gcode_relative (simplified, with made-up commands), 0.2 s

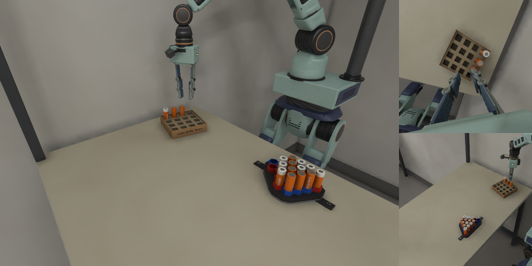R 468 -254 140, 0 1 -100, 52 -85 0, 32. Base. Camera 978 472 462, -54 -68 -50, -78 62 0

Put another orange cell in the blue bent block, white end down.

G91 G1 X0.3 Y-25.5 Z-16.8
